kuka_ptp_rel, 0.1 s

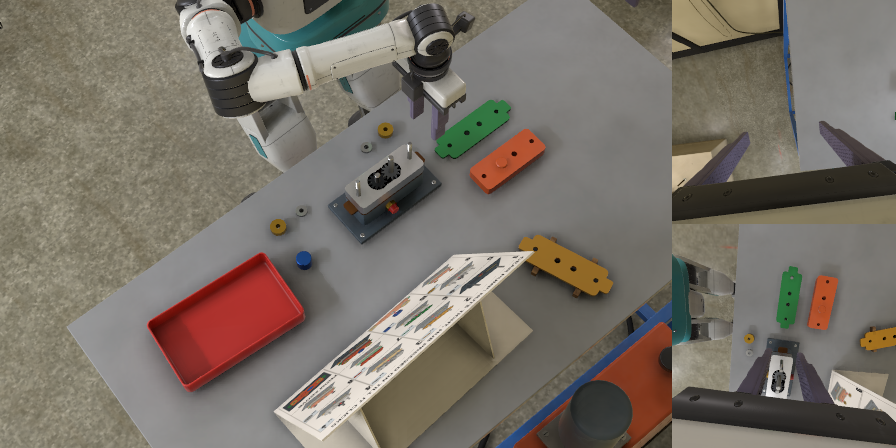R joints 123 23 -100 90 -60 93 -22, 440 -78 1078, 1 1 -100, 100 -4 1, 45. L joints -35 134 26 72 129 -86 4, 494 453 1059, 0 0 -100, 0 -100 0, 128. Torso joints 329. Base. Camera 1082 -727 2562, -36 24 -90, 65 76 -6

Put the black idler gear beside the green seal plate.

R: PTP_REL {A1 0.07, A2 2.89, A3 -0.08, A4 1.35, A5 -0.57, A6 0.71, A7 -1.32}
